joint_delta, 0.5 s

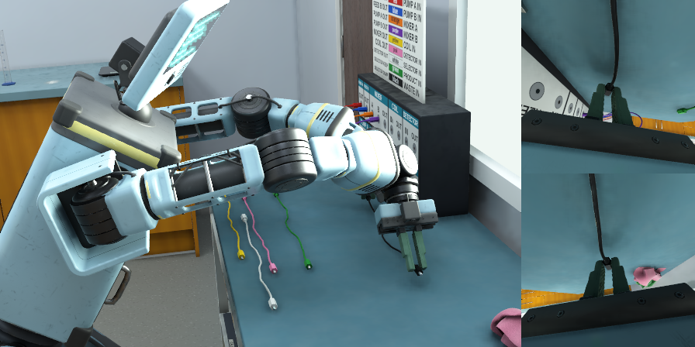R joints 138 12 -127 60 -89 98 -48, 646 -269 903, 0 -65 -76, 100 0 0, 13. L joints 131 -4 -120 45 -94 99 -57, 669 154 896, 12 64 -76, -98 19 1, 13. Torso joints 341. Base. Camera 211 -1526 1540, 11 94 -32, 99 -14 -6

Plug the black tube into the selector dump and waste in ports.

R603527511638479457398487 L600584527726484469468487 B500500500
